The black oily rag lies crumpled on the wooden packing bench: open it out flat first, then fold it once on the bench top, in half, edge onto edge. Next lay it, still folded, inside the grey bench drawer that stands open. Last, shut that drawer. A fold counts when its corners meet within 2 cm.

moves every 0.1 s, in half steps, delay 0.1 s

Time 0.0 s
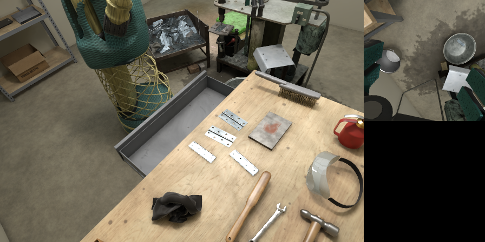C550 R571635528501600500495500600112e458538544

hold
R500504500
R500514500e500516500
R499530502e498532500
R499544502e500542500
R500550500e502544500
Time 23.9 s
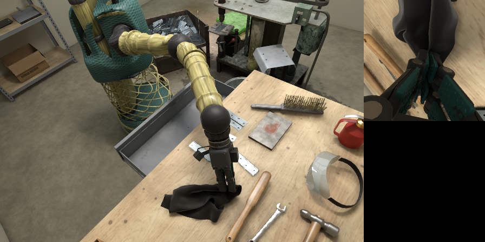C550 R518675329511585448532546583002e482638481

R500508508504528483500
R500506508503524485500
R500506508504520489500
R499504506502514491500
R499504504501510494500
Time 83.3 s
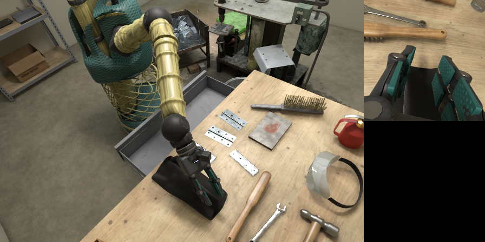C550 R504668321540564435418495444038e463604484

hold
R502506501
R502510500
R504514499
R506514499
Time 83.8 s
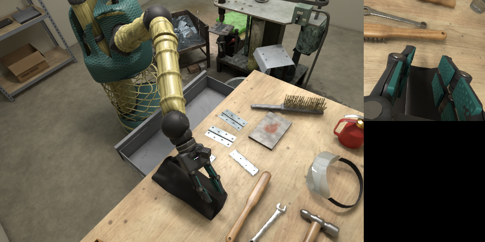C550 R504667322540564435418494444038e463606482

hold
hold
R500506500
hold
R502504501
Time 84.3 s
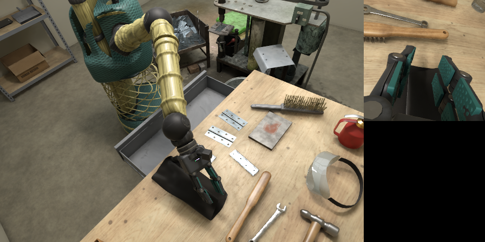C550 R505668321540564435418494444038e463607481

R503510503
R503518503
R503522503
R505526503
R505528503
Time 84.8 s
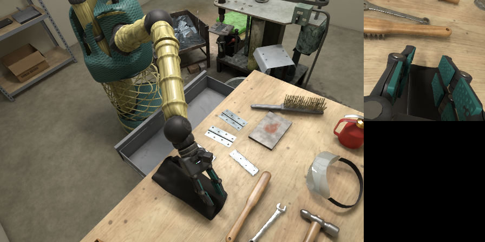C550 R506673321540564435418494444038e464609480

R505528503500502498500
R503522503
R501516504500500500491
hold
R499500506500500500486
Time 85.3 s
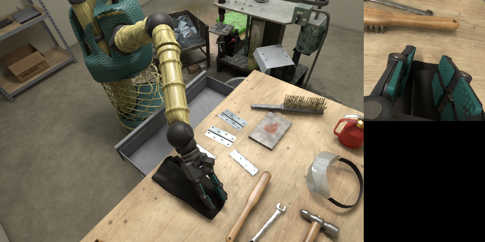C550 R506679320540564435417495444033e464611479

R501498506
R503498505500500500490
R501498506
R499500506500498500495
hold
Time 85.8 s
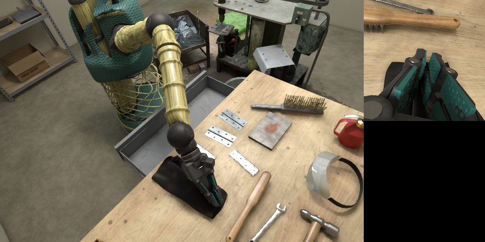C550 R506679321540564435417495444005e464610480

R501500504
hold
hold
hold
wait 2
R499498504
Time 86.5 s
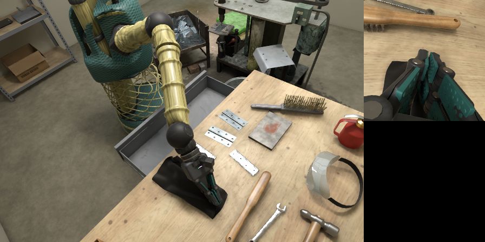C550 R506679321540564435418495444003e464610479

hold
hold
hold
R500490502
R498480500
R495470497
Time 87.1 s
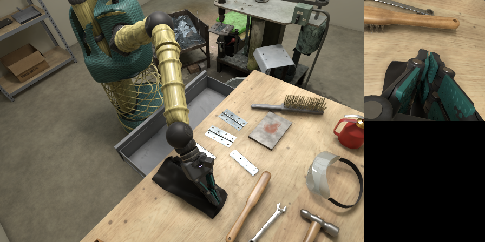C550 R506677320540564435418495444003e464610479

R493464496
R490456492498502499500
R488452491494502499500
R488458491492502500500e480534457
R488466491494502499500e479538456
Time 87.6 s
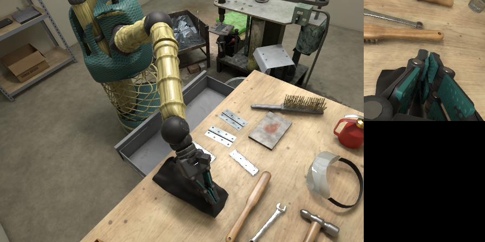C550 R503667318540563434417494444003e463609480

R490474494496500499500e487546454
R495484497496500499500e492548457
R498494500e492550457
R500498502498500500500e494550456
hold
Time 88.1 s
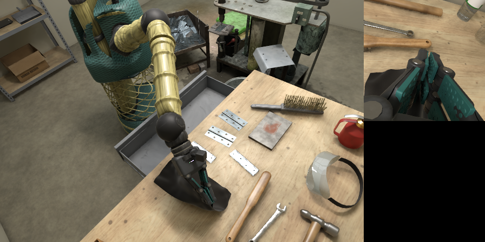C550 R501661315540560431417492445003e461607479

R501502504
hold
hold
hold
hold
R496498499498502500500
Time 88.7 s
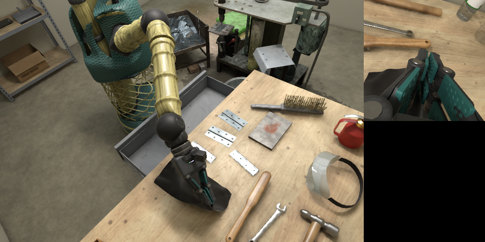C550 R501661315540560431417492445003e461606479

R488496493496502501500
R480498486495504503500
R473500480493506504500
R470508478493506504500
R468514479492506502500
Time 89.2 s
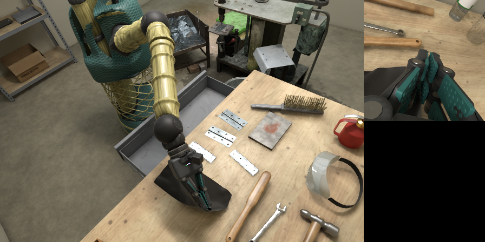C550 R496660311536558427415488449003e460609477

R473518482492506502500
R481518488495504503500
R486514493495502503500
R489508498496502501500
R495502503498502500500
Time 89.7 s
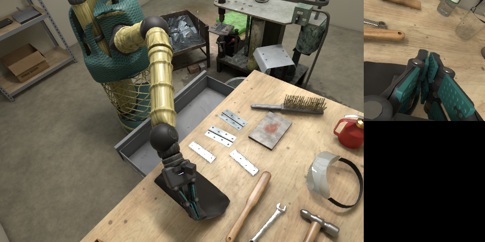C550 R490665306532555423413483453003e459610475

hold
hold
hold
R505490511
R508484515501498498500
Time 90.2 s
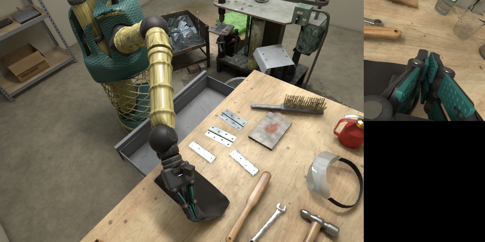C550 R489665305531555422413483454003e460609476

R508476519503498497500
R509470522503498497500
R514466524505496497500
R511466522505496497500
R508474519503498497500
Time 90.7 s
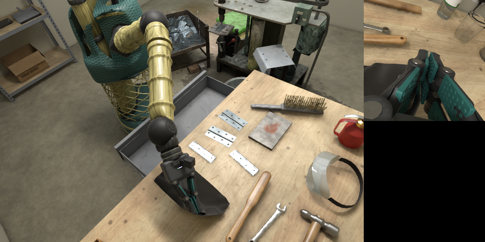C550 R491657309534557425414487451003e460605480

R507484513
R506494507502498500500
hold
hold
hold
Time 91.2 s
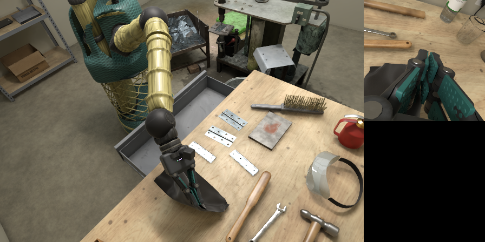C550 R492653312535558426414489450003e460605479

hold
hold
hold
R510502506500498500500
R519504510502496500500
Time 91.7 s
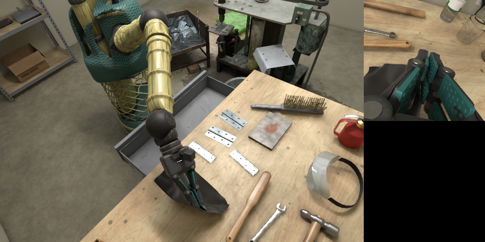C550 R493654311536558427414489450003e460606479

R530504516506494499500e487552452
R537506518507490496500e486554448
R541506519507488496500e490560447
R546508520508488498500e491564445
R543508519508490498500e491566445
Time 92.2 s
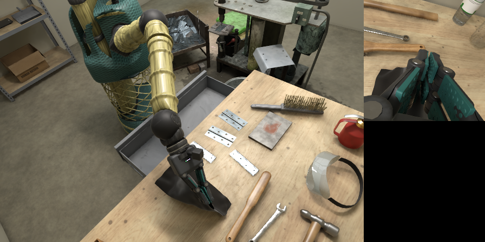C550 R502656314542561433418493443003e459607478

R537506516508492498500
R528504514506492499500
R521502512504494499500
hold
hold
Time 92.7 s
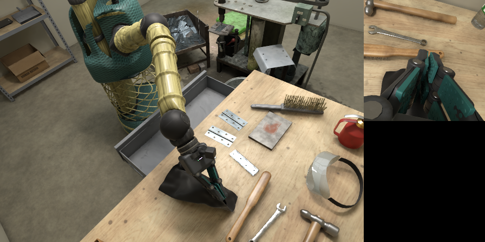C550 R509657317546565439422497438003e460609476

hold
R501500506
R501508504
R498518500
R491530496
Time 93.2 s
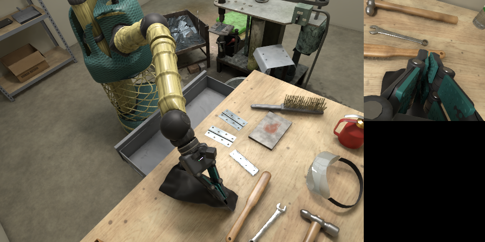C550 R509658317547565439422497437003e460609476

R488538493
R480540486494502501500
R475538481488506503500
R473532480487508505500
R473528480487508505500
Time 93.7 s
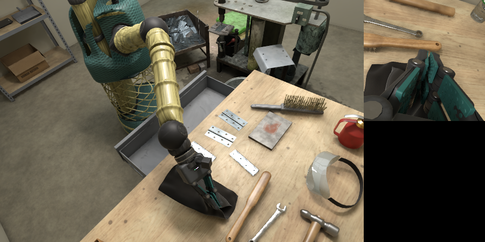C550 R505666313544562436421494439003e459612474

R473526482487508505500
R476522485489508505500
R483514490491506504500
R489510496492504502500e489566451
R495504503e487562452
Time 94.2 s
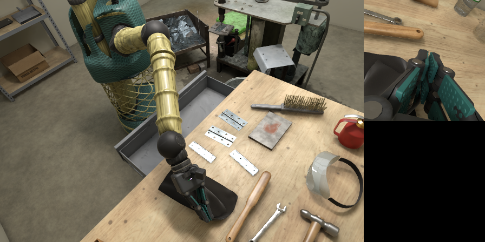C550 R498673306536557426417484447003e459614473

hold
R502498508
hold
hold
hold
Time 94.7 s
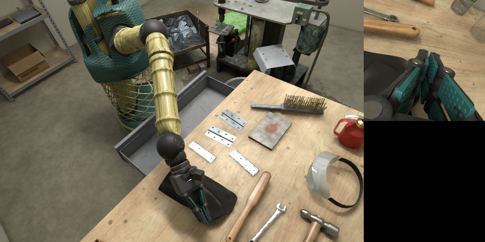C550 R497673306536556425417483447003e458612473

R504502507500500500507
hold
hold
hold
R503504505500500500516
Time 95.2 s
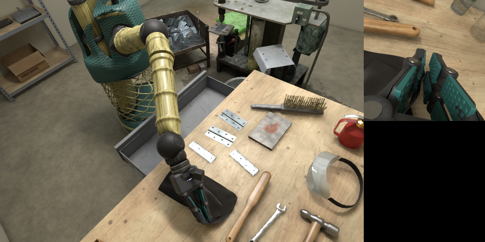C550 R497673306536556425416483448010e459612473

hold
hold
hold
R503500505
R504496507
R504488509500498500505
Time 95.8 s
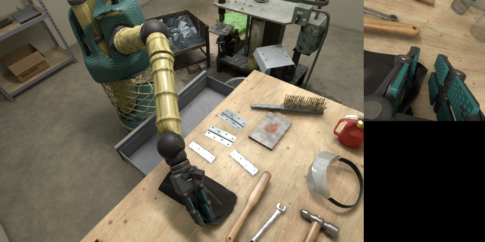C550 R497674306535556425416483448026e459613473

R505478513
R508474517500500498504
R513472522501502498500
R520478524505506495500
R531490528510512489500
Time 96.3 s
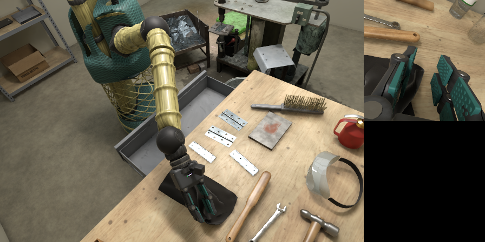C550 R498667309536557426416485448034e462610478

R537502528512516489500
R536508524512516489500
R531508519510512489500
R522506513508508492500
R514508509505506497500
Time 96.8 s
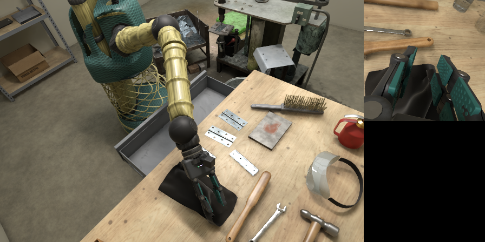C550 R506667315532561427409499459034e471615482

hold
R502506501
hold
hold
R505512503500496498500
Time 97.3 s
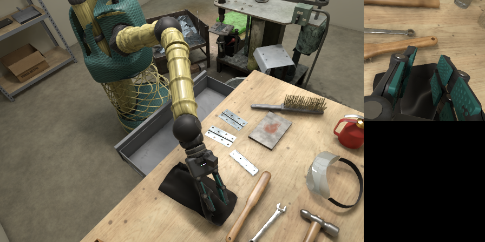C550 R508667315531562428408500461034e472618481

R508522506500494498500
R506530509500492500500
R509532510500490500500
R509534510500490500500
R507532511500492500500e477538454
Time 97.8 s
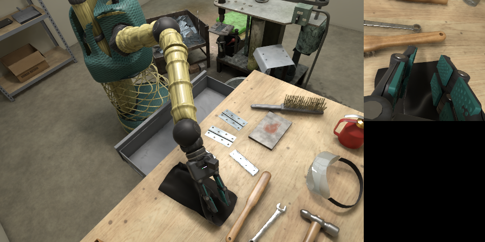C550 R509673316535562430411500455034e470617479

R506528509500492498500e477538454
R504520509500494498492e484542457
hold
R502502508500498500490
R501498506500498500490
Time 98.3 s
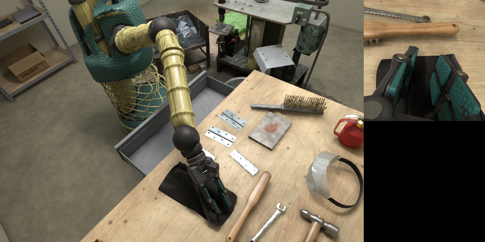C550 R511680317539561431413500450024e466615478

R503498503500500500490
R501500506500500500492
R500502508500500500493
R499500506500500500495
hold
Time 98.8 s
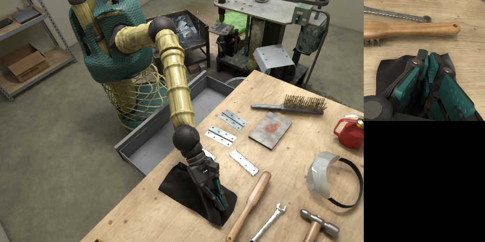C550 R510679317540561432413501450002e467615478

hold
hold
R501490504
R503478503
R503466505
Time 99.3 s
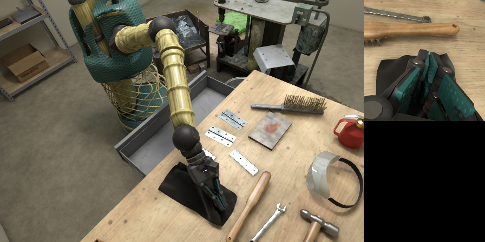C550 R511678317540561432413500450002e467614479

R504456507
R507446511499498504500
R509444514500496510500
R510448516501494514500
R509458514501494514500
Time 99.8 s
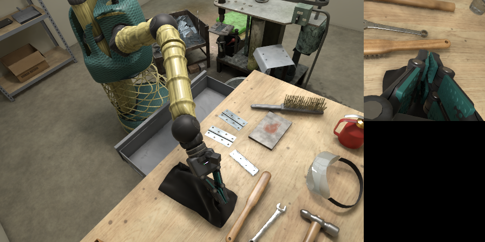C550 R512666318538563433414497449002e469613481

R507472511500496510500
R508484506499496506500
R505494503499498504500
hold
hold
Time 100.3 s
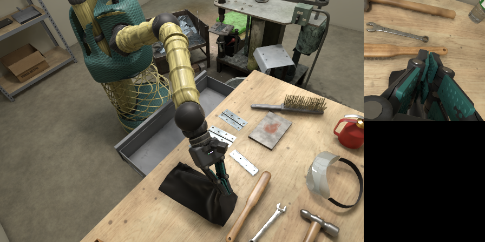C550 R513658321535567434417490446002e470615482

hold
hold
hold
hold
hold
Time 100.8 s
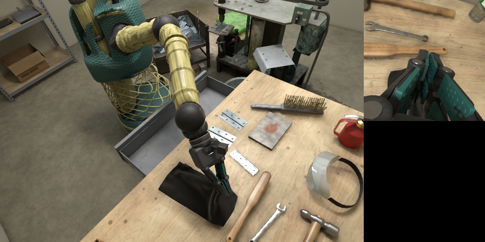C550 R513659320535567434417490446002e470616481

R504500507499500502500
R511504510497500507500
R518508514497502513500
R523512517495502515500
R528514522492502520500
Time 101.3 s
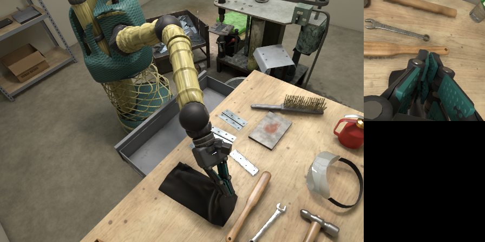C550 R516661321530568433417484446002e475619484

R530518522491504525500
R531524519491504525500
R526532515493504524500
R516534507495504522500
R510534500494504518500
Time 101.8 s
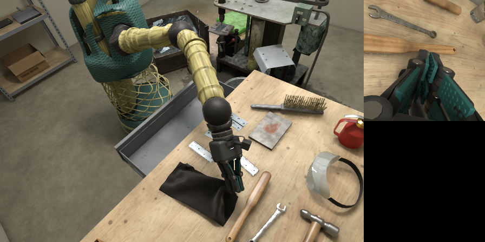C550 R523666325515568428421465450002e485630488

R503534493497504513500
R497534488498502509500
R493532487499502506500
R493526489499502506500
R497514495
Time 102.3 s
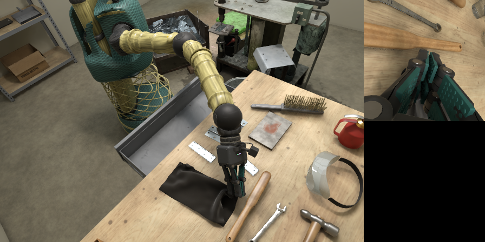C550 R524674324504567426424454454002e487642484

hold
hold
hold
hold
hold
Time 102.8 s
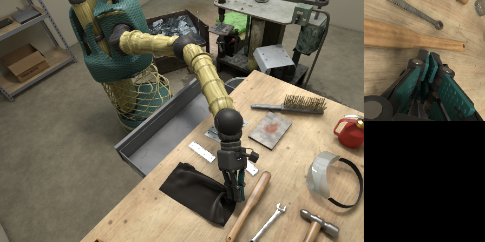C550 R524677322503567426425453454002e488643485

hold
hold
hold
hold
hold
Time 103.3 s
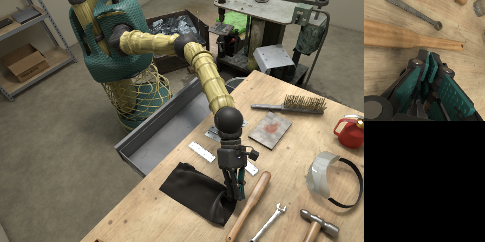C550 R524675323503567426425453454002e488642486

hold
R500510502
R502514501
R502512501
hold
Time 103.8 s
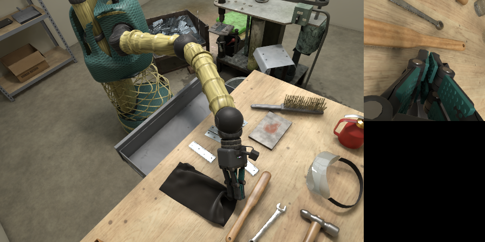C550 R524676323503567426425453454002e488643485

hold
R500500502
hold
hold
R499498506500500500510
